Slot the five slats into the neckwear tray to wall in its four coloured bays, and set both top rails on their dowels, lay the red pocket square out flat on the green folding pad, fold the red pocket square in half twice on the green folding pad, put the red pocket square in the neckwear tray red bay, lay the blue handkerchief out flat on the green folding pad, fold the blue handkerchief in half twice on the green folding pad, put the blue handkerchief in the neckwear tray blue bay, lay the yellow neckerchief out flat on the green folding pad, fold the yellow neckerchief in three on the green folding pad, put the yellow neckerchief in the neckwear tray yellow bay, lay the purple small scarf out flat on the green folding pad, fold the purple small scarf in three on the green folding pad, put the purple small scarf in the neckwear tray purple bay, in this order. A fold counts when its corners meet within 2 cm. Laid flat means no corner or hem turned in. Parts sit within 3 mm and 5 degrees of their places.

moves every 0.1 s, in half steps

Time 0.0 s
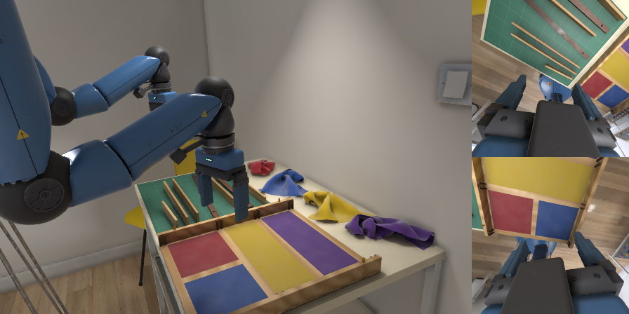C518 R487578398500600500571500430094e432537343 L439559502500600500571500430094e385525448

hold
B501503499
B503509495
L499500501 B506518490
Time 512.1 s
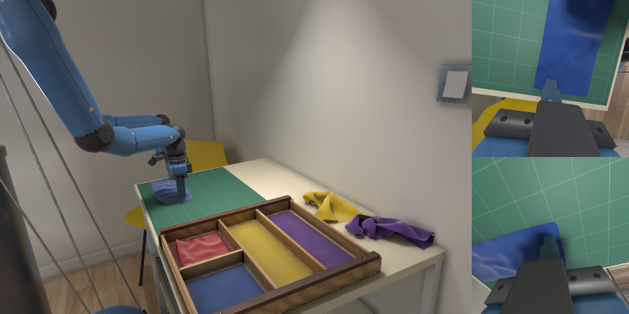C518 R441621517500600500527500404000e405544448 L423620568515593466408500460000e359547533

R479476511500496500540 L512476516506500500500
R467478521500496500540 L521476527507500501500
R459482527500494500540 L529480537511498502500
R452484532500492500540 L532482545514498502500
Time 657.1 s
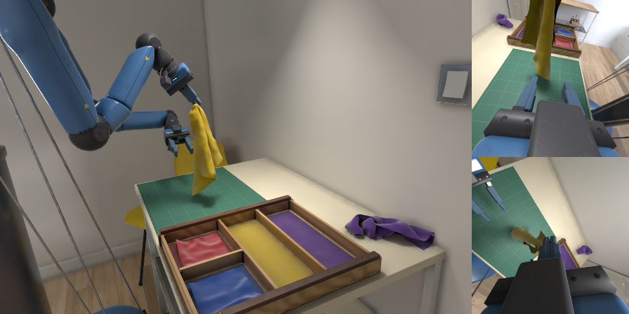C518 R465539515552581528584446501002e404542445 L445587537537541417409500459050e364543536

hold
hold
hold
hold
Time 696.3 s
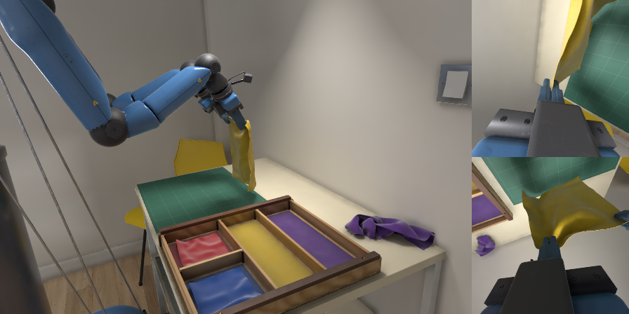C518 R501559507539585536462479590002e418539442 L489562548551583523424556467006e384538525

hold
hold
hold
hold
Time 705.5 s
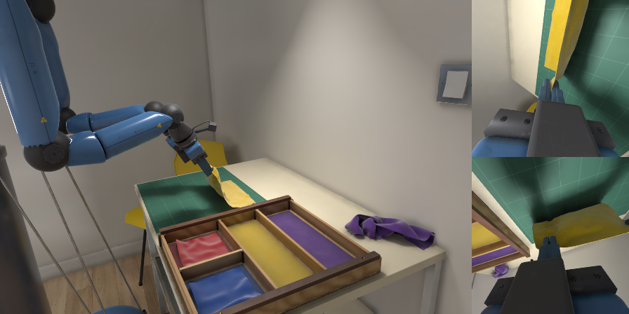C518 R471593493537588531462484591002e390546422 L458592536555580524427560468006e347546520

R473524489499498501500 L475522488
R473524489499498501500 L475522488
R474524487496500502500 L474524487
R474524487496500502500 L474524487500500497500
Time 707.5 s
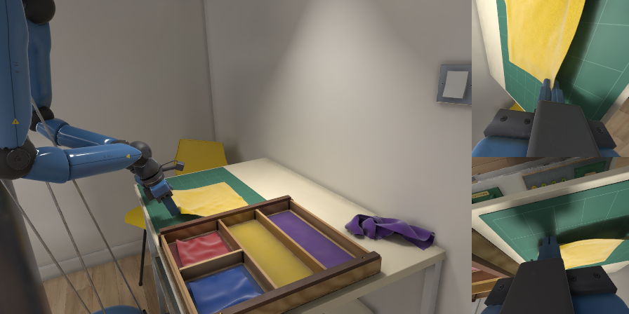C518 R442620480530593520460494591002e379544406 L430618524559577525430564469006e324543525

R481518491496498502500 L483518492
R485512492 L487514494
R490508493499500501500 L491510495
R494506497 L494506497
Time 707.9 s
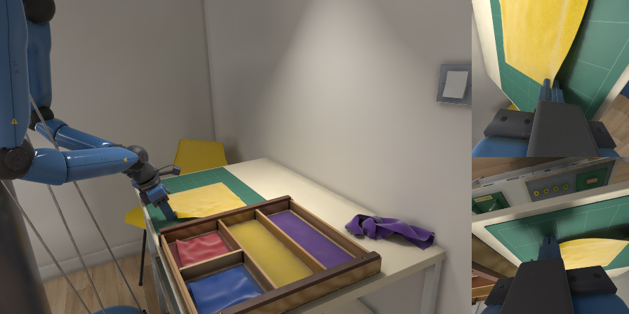C518 R439623478529594518459495591002e379544405 L427622522559577525430564469006e323543526

hold
hold
hold
hold
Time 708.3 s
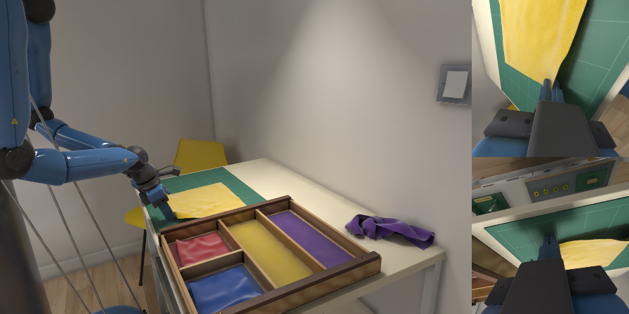C518 R439623478529594518459495591002e379544405 L427622522559577525429564469006e323543526

hold
hold
hold
hold
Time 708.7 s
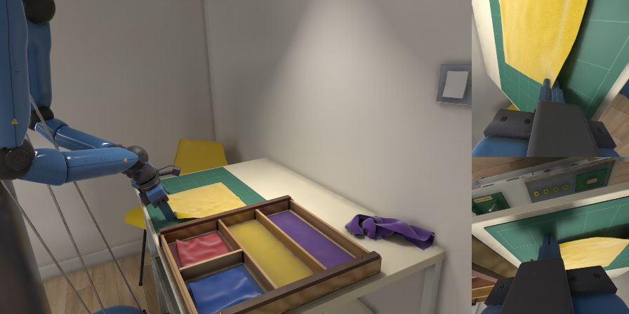C518 R439623478529594518459495591002e379544405 L427622522559577525429564469006e323543526

hold
hold
hold
hold
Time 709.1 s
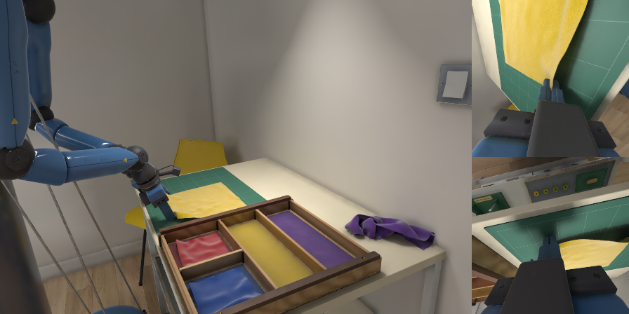C518 R439623478529594518459495591002e379544405 L427622522559577525429564469006e323543526

hold
hold
hold
hold
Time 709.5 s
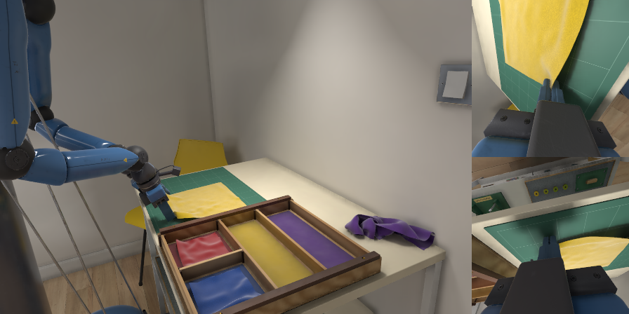C518 R439623478529594518459495591002e379544405 L427622522559577525429564469006e323543526

hold
hold
hold
hold
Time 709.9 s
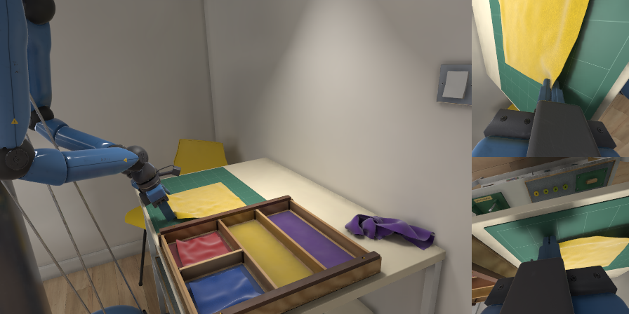C518 R439623478529594518459495591002e379544405 L427622522559577525430564469006e323543526

hold
hold
hold
hold
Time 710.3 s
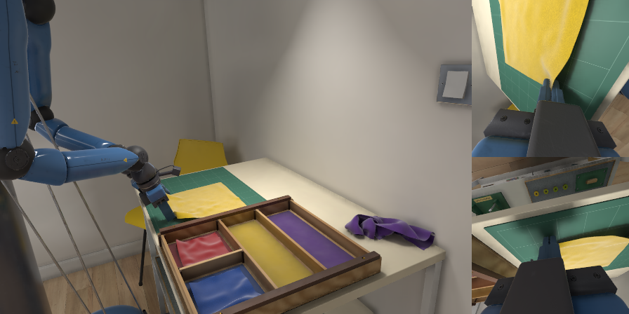C518 R439623478529594518459495591002e379544405 L427622522559577525430564469006e323543526

hold
hold
hold
hold
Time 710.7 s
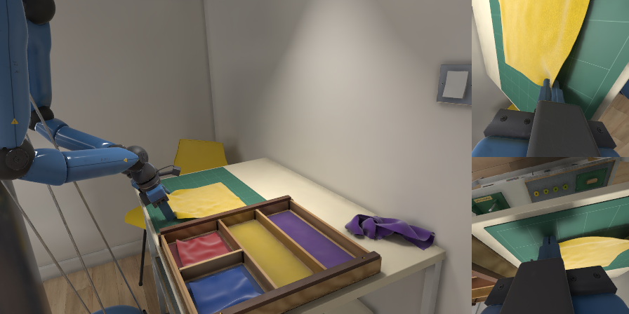C518 R439623478529594518459495591002e379544405 L427622522559577525429564469006e323543526

hold
hold
hold
hold
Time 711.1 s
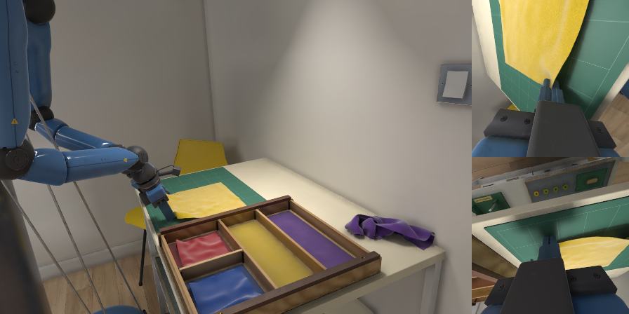C518 R439623478529594518459495591002e379544405 L427622522559577525429564469006e323543526

hold
hold
hold
hold
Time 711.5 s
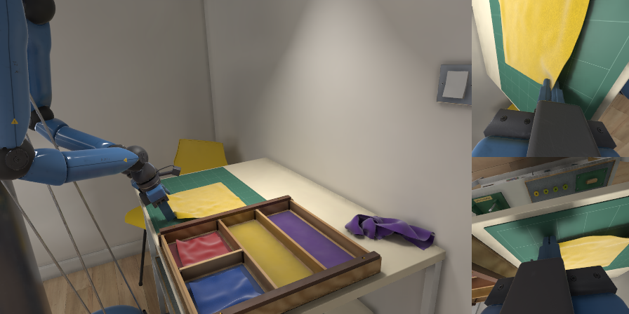C518 R439623478529594518459495591002e379544405 L427622522559577525429564469006e323543526

hold
hold
hold
hold
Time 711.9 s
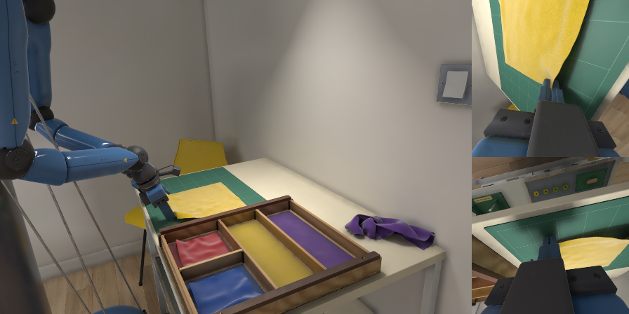C518 R439623478529594518459495591002e379544405 L427622522559577525429564469006e323543526

hold
hold
hold
hold
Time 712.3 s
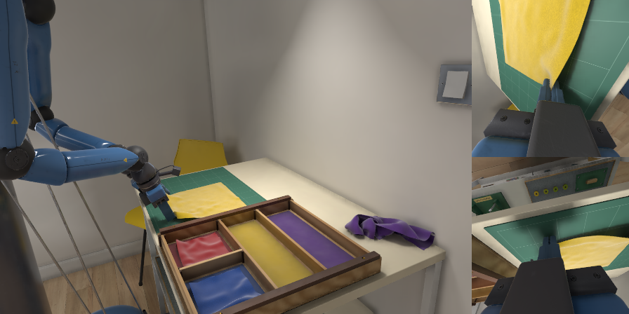C518 R439623478529594518459495591002e379544405 L427622522559577525429564469006e323543526

hold
hold
hold
hold
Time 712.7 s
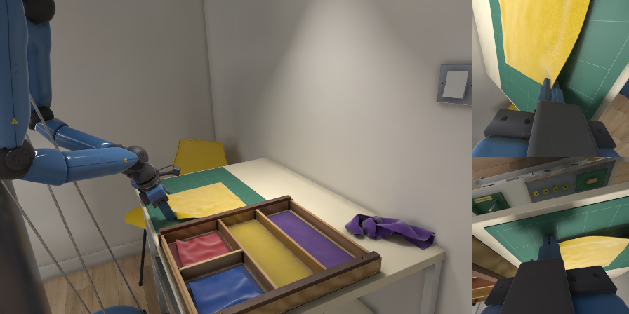C518 R439623478529594518459495591002e379544405 L427622522559577525429564469006e323543526

hold
hold
R500500500500500500520 L500498500501500499515
L500498500501500499508
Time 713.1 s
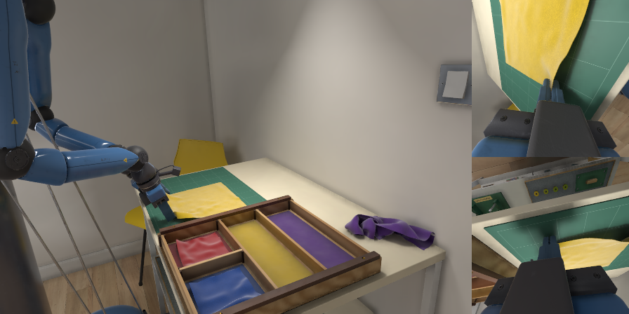C518 R439623478529594518459495591002e379544405 L427622522559577526430564469006e323543526

hold
R500498500
L499502499
hold
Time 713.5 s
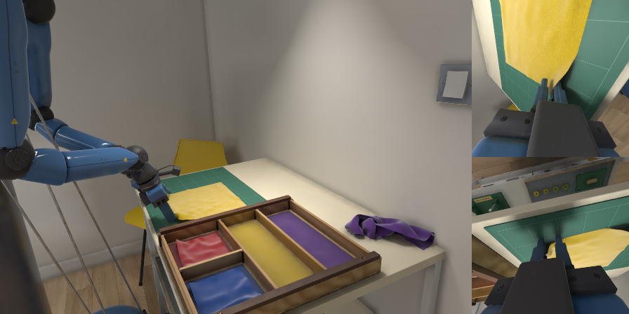C518 R439623478529594518459495591022e379544405 L427622522559576526430564470014e323543526

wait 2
R499498499 L499498499
R496496499 L496498499
R493494496 L493498499
R491492495 L491496498499500501500
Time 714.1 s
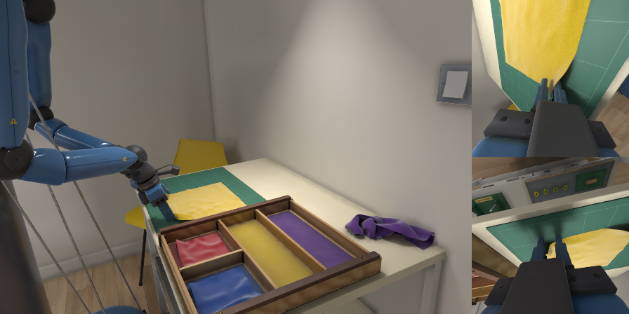C518 R438622478529594518459495591022e378543404 L426622522559576526430564469014e322542527

R491490495 L490496496
R491486495500502500500 L488496495
R494480497499508501500 L488494495
R500472500500512503500 L490494496
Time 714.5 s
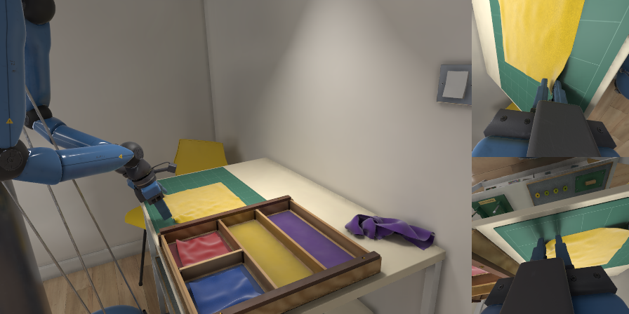C518 R436619477529594517462495592022e378543402 L424620521559577525430564469014e320542528

R506466503502516504500 L489496498
R509464502500520506500 L489494498499500501500
R511468502500524506500 L493490496497500503500
R513476501500526506500 L496486499496500504500
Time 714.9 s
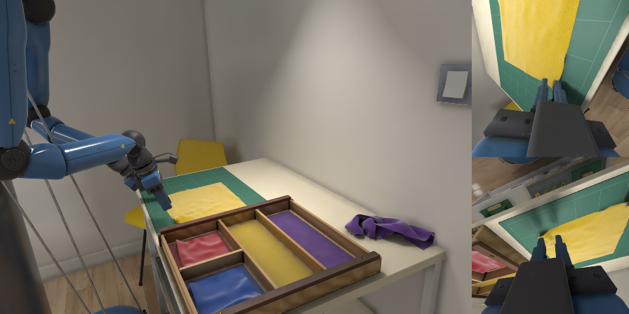C518 R438612477528595514476493597022e378543403 L421619520558578525429563468014e318541529

R516482501502528507500 L497482500497500506500
R517486502502530507500 L499480499499500507500
R517490502502530507500 L500480500498500509500
R517490502502530507500 L501478501495500509500
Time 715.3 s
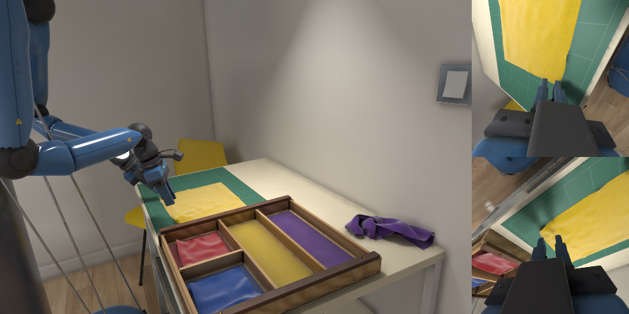C518 R441609478526596509496491600022e380544408 L421615520554581523426559468014e317541528

R517490502502530507500 L506478503495500509500
R517490502500532508500 L507478504496500510500
R519488503500532508500 L510478504496500513500
R517488505502530507518 L512480505495500514526
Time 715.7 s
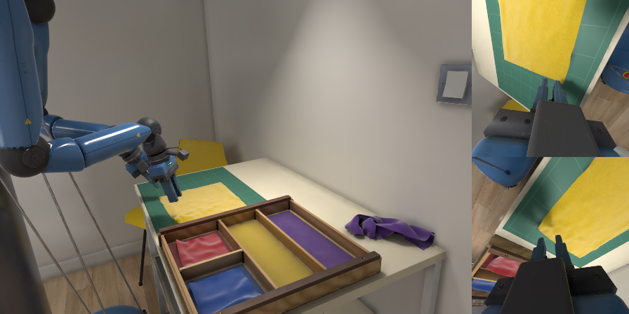C518 R445606478521598504523491597022e384545413 L422610521547586520421551465014e319542526

R516490503502530507500 L516484506492500515500
R517490502502530507500 L517486508492500515500
R517488502502530507500 L519484509494500516500
R516488503502530507500 L520484510492500517500
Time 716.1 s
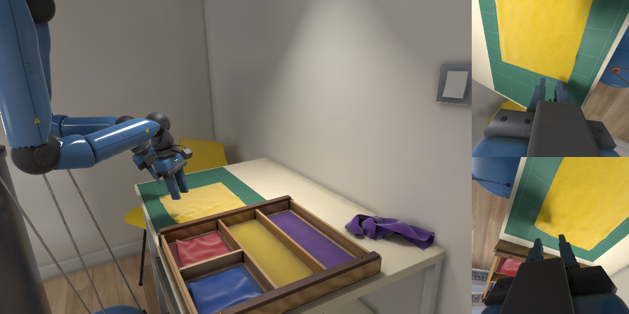C518 R449604479517598502543491590034e387546418 L426607522538591516416541463022e326544522

R516488503502530507500 L520486510492500517500
R517488502502530507500 L517486510492500517500
R517490502500532508500 L519484509492500517500
R516490503500532508500 L520484510494500516500
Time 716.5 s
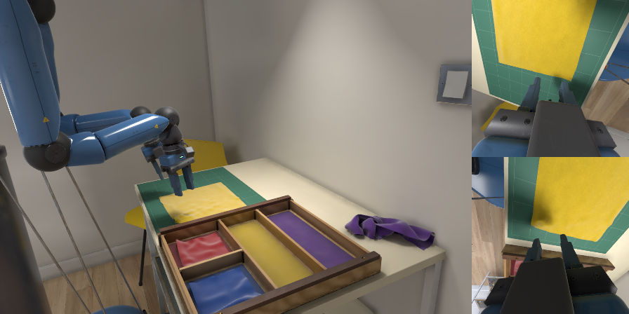C518 R452602479512599500563493577040e391546422 L430604525525596510412527461040e337545520

R516488503502530507500 L520486510495500517500
R517486505502530507500 L519486509494500519500
R516488503502530507500 L519484509492500517500
R516490503502530507500 L520482510494500516500
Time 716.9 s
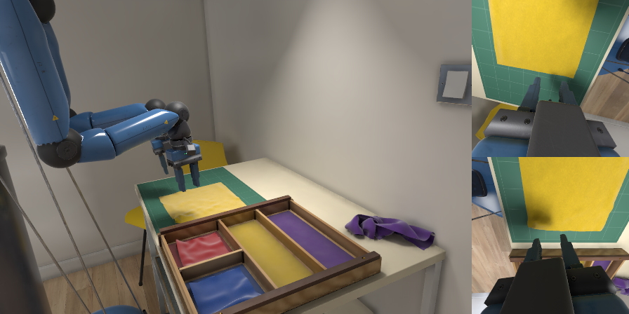C518 R456599480505600499582496558040e395546426 L435600527511599504409512460040e349546520

R513492504502526507500 L516486509495500514500
R513490504503522506500 L513488506494498513500
R509492502502516504500 L509490505495500509500
R506496503500512503500 L507494504497500506500
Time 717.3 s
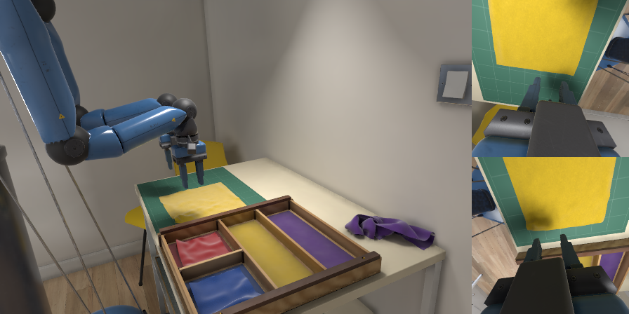C518 R459597481501600500590499544040e399545429 L438598529502600500409502460040e358545521

R503498500 L504496501
L501498501
R499498499500500500500
hold
hold
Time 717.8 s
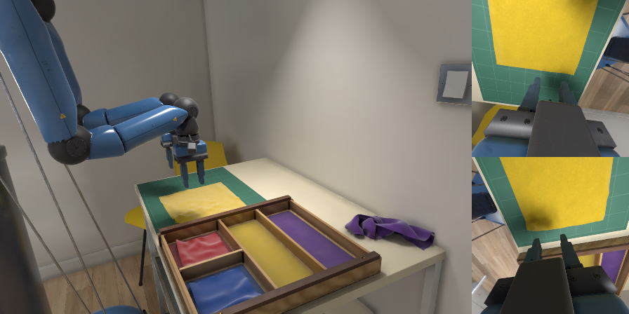C518 R460597481500600500592500540040e399545429 L439597529500600499409500460040e359545521

hold
hold
R500500500
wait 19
L504510501500500500540
L510520504500500500540
L516532506500500500540
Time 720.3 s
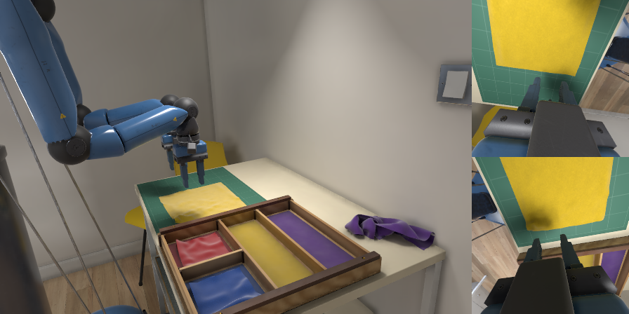C518 R459597481500600500592500540040e399545429 L440599529500600499409500460040e360545521

L519540509500500500540
L522546509500500500540
L524548509500500500539
L522546509
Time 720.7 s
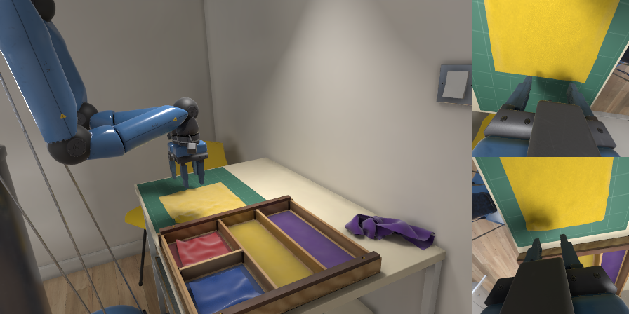C518 R460597481500600500592500540040e399545429 L445609531500600499409500460079e366544522

L517542508
L512536505
L507530504
L503526503
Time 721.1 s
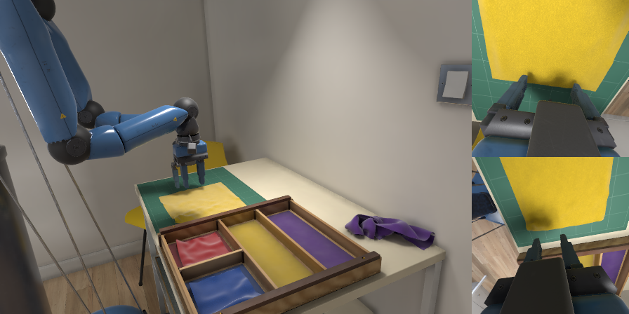C518 R460597481500600500592500540040e399545429 L448618533500600499409500460090e370543523

L500522503
L501518501
L500516500
L500512500
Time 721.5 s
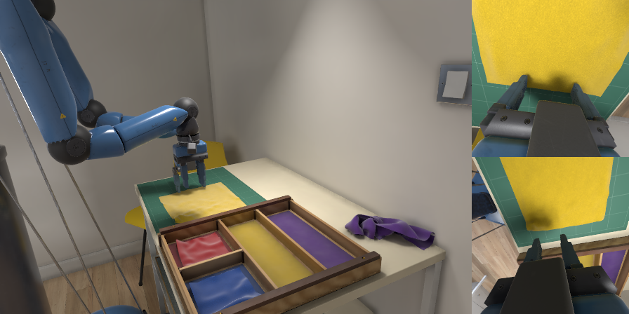C518 R460597481500600500592500540040e399545429 L448623533500600499409500460090e371542523

L500508500
L500504500
hold
hold
L500500500
